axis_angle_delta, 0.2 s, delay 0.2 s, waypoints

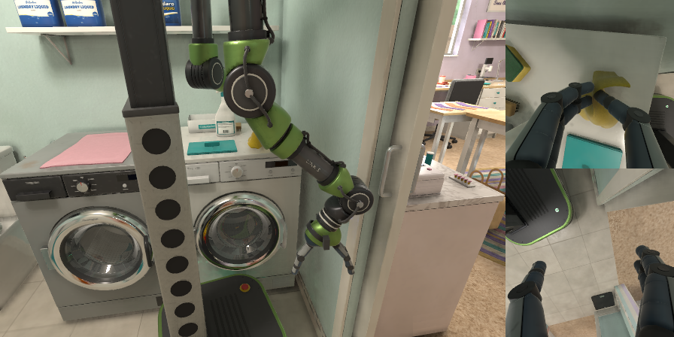R 253 -287 731, 7 -3 -100, 94 -34 8, 126, tips 0 -75 146, 12 74 147, -12 74 147. L 362 418 962, 35 16 -92, -9 -97 -20, 0, tips 0 14 145, 12 -2 146, -12 -1 146. Base. Camera -101 -761 1282, 29 87 -41, 95 -33 -2

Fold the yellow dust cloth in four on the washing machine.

right position: 0.0 0.0 0.0; rotation: -0.15 -0.98 -0.10 0.5; index: 0.0 0.0 0.0; middle: 0.0 0.0 0.0
left position: 1.5 -0.5 1.0; rotation: -0.21 -0.98 -0.06 10.4; thumb: 0.0 -0.8 -0.3; index: 0.0 0.5 -0.2; middle: 0.0 0.6 -0.2
base: 0.0 0.0 0.0
